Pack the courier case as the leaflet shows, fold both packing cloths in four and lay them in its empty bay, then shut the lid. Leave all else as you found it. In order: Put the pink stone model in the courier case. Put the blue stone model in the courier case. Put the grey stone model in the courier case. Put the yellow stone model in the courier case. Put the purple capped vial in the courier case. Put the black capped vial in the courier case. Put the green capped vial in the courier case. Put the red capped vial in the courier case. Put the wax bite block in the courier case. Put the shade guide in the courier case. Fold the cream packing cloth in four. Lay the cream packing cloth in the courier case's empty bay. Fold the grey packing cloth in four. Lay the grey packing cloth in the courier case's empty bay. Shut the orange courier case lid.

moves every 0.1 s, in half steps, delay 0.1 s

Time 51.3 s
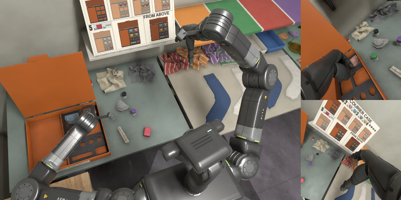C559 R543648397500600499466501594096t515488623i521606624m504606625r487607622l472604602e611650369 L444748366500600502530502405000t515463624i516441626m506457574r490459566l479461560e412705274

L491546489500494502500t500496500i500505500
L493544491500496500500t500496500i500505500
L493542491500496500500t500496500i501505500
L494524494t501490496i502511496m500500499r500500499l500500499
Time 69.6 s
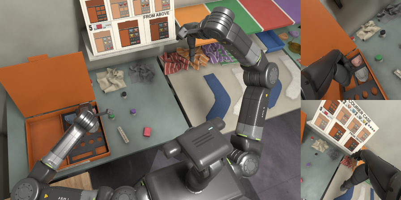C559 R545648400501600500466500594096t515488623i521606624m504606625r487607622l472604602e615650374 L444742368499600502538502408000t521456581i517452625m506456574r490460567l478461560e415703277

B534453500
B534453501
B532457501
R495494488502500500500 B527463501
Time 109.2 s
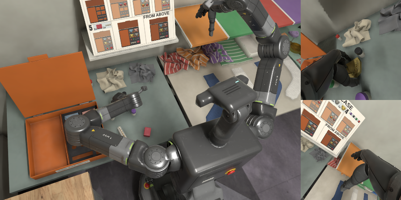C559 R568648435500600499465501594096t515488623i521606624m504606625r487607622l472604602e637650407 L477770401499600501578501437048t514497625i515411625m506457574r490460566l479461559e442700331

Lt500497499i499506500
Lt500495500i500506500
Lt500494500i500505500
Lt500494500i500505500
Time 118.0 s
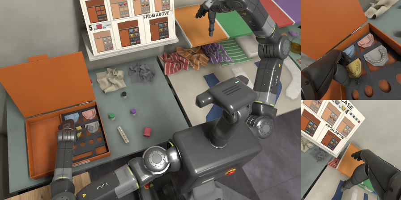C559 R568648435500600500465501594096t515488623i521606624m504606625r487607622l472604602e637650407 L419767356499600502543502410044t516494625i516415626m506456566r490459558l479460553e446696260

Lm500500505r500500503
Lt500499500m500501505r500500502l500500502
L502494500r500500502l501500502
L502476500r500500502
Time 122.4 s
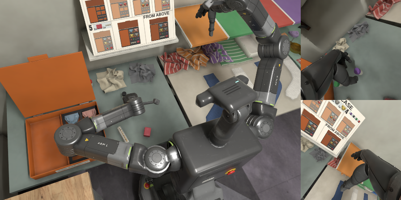C559 R568648435500600499465501594096t515488623i521606624m504606625r487607622l472604602e636650407 L495754390500600500527500404033t515487624i515420625m506456574r490460566l478461559e438694319

hold
L500498498
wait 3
L502514498
L500532498
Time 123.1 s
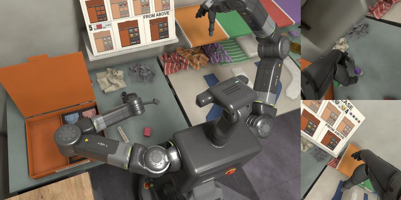C559 R568649435500600499465501594096t515488623i521606624m504606625r487607622l472604602e636650407 L495754390500600500527500404033t515487624i515420625m506456574r490460566l478461559e438694319

L500540498
L500536496e502510504
L502522496e504504506
hold
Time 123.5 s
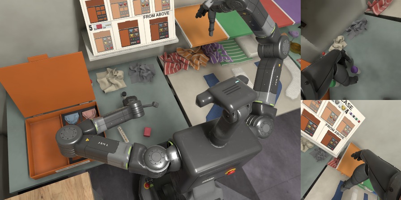C559 R568649435500600499465501594096t515488623i521606624m504606625r487607622l472604602e636650407 L495762389500600500527500404033t515487624i515420625m506456574r490460566l478461559e438697319

hold
hold
Lt500494500i500505500
hold
Li500505500
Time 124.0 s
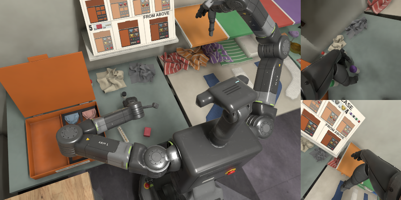C559 R568649435500600499465501594096t515488623i521606624m504606625r487607622l472604602e637650407 L495763389500600500527500404032t515486624i515421625m506456574r490460566l478461559e438697319

Lt500496500i500505500
Lt500497500i500505500
Lt500497500i500505500
Lt500497500i500505500
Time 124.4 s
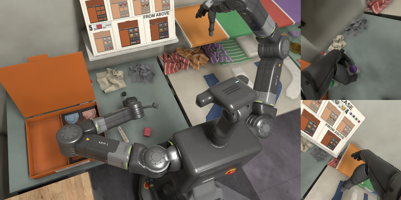C559 R568649435500600499465501594096t515488623i521606624m504606625r487607622l472604602e637650407 L495763389500600500527500404023t515480624i515427625m506456574r490460566l478461559e438697319

Lt500496500i500505500
Li500505500
Lt500496500i500505500
Lt500496500i500505500
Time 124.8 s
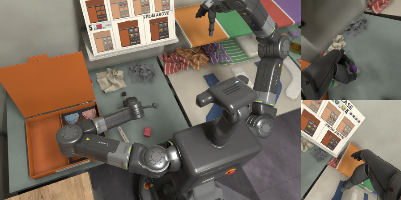C559 R568649435500600499465501594096t515488623i521606624m504606625r487607622l472604602e637650407 L495763389500600500527500404016t516476624i515433626m506456574r490460566l478461559e438697319

Lt499496500i500505500
Lt500499500i500501500
Lt500495499i501507498r500500499
Lt501488497i502513496m500500497r500500497l501500497
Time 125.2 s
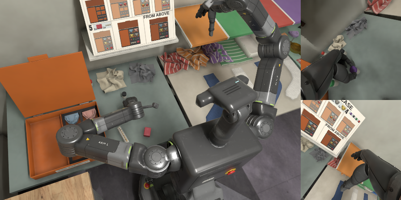C559 R568648435500600499465501594096t515488623i521606624m504606625r487607622l472604602e637650407 L495763389500600500527500404012t515474625i515436626m506456574r490460566l478461559e438697319

Lt502483495i503517494
Lm500500497r500500497
Lt501482495i502517494m500500497r500500497l501499497
Lm500500497
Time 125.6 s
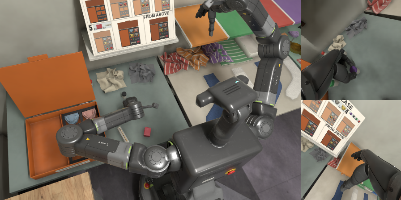C559 R568649435500600499465501594096t515488623i521606624m504606625r487607622l472604602e637650407 L495763389500600500527500404010t515473624i517438625m506456571r490460563l479461557e438697319

Lt502483495m500500497r500500497
Lm500500497r500500497l500500498
L500486498
L498464498m500500497r500499497l500500498
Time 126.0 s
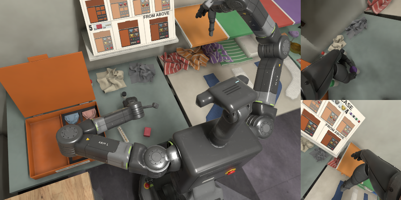C559 R568649435500600499465501594096t515488623i521606624m504606625r487607622l472604602e636650407 L495763389500600500527500404010t515473624i515438625m506456568r490460560l479460554e438697319

L498446496
L496440496m500500497l500499499
L494440494
L489444489m500499498r499499499l500499499
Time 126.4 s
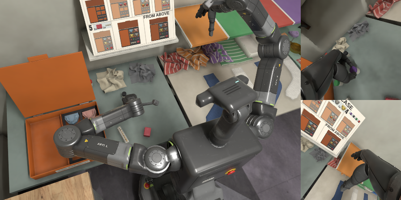C559 R568649435500600499465501594096t515488623i521606624m504606625r487607622l472604602e636650407 L494754389500600500527500404010t515473624i515438625m507456565r490459557l479460552e438694317

L477452478
L464464464500498500500
L455478453500496500500r500498499l500499499
L447490448
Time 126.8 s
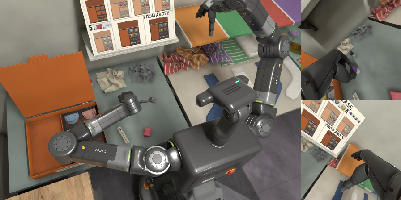C559 R568649435500600499465501594096t515488623i521606624m504606625r487607622l472604602e637650407 L490744385500600500528500404011t515473624i515438625m507455563r490458556l478459551e436690307

L447496448500498502500
L449498447498496500500
L451500447498496500500
L449500451
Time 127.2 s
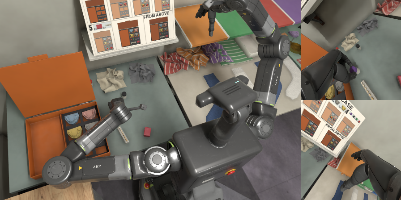C559 R568648435500600499465501594096t515488623i521606624m504606625r487607622l472604602e637650407 L478743374500600500530500405011t515473624i515438625m507455563r490457556l478458550e437692286

L449500451500496500500
L451498451
L449496451500496500500e536516416
L449498451e541522423
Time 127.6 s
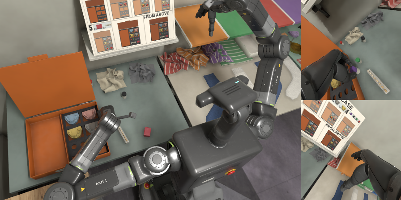C559 R568648435500600499465501594096t515488623i521606624m504606625r487607622l472604602e637650407 L467743363500600500532500405011t515473624i515438625m507455563r490457556l478458550e443695266

L451502451500496502500
L453510453
L462522463498498500500
L477532480
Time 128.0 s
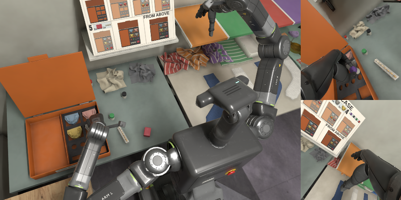C559 R568648435500600500465501594096t515488623i521606624m504606625r487607622l472604602e637650407 L456744352499600500535500406011t515473624i515438625m507455563r490457556l478458550e452698251

L486540493
L492542497
L496532498
L500514498
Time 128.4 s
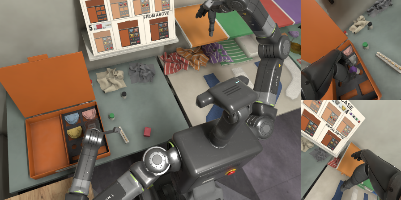C559 R568648435500600500465501594096t515488623i521606624m504606625r487607622l472604602e637650407 L452753349500600499535499406011t515473624i515438625m507455563r490457556l478458550e455697248

hold
hold
hold
L500498502
L500500502
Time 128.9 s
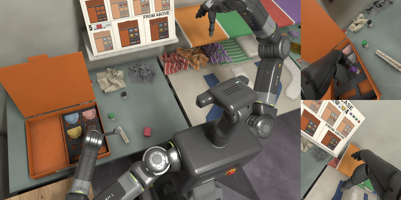C559 R568648435500600500465500594096t515488623i521606624m504606625r487607622l472604602e637650407 L452755349500600499535500406011t515473624i515438625m507455563r490457556l478458550e455697248

L502508504e498510504
L504518506e494504506
L502522506e493500508
L502522502
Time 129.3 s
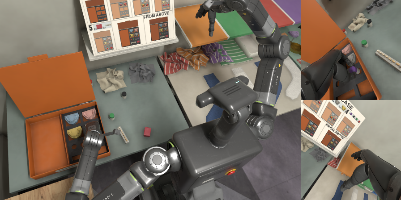C559 R568648435500600500465501594096t515488623i521606624m504606625r487607622l472604602e637650407 L452757349500600499535500406011t515473624i515438625m507455563r490457556l478458550e454698248

L502522500
L502518502
hold
L502504500
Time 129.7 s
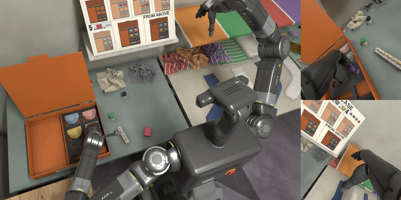C559 R568648435500600500465500594096t515488623i521606624m504606625r487607622l472604602e637650407 L452762350500600500535500406011t515473624i515438625m507455563r490457556l478458550e453698250

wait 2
Lt502487497i502512497
Lt501496499i501504499
Lt500501500i500499500
Lt500502500
Lt500502500i500499500
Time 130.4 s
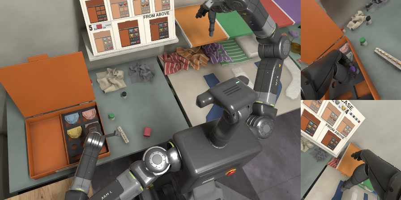C559 R568648435500600500465500594096t515488623i521606624m504606625r487607622l472604602e637650407 L452762350500600500535500406012t515473624i516437626m507455563r490457556l478458550e453698250

Lt500502500i500498500
Lt500505500i500492500m500500502r500501501l500501501
Lt500510500i500487500r500501502l501503503
Lt500510500i500487500m500502507r500502506l500501504
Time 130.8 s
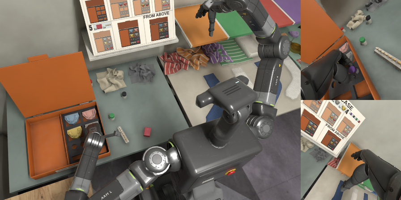C559 R568648435500600500465501594096t515488623i521606624m504606625r487607622l472604602e637650407 L452762349500600499535499406016t515476624i515434626m507455563r490457556l478458551e453698250

Lm500502508r500501504l501502504
Lt500503500m500501508r500502507l501501505
Lr500501505l501501504
Ll500500503
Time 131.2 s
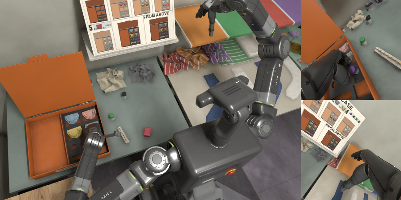C559 R568648435500600500465500594096t515488623i521606624m504606625r487607622l472604602e637650407 L452762349500600499535499406031t515486624i515421626m507457572r490459561l479461556e453698250

Lm500500501r500500502
Ll500500502
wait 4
L502498502
hold
hold
hold
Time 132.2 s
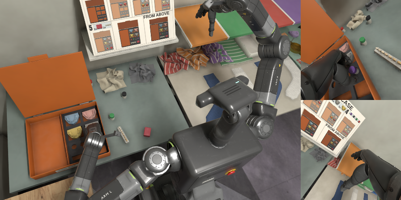C559 R568648435500600500465500594096t515488623i521606624m504606625r487607622l472604602e637650407 L452762350500600499535500406032t515486624i515421626m507457574r490460566l479461560e453698250

L504474502
L504452502
L504442504
L505444510
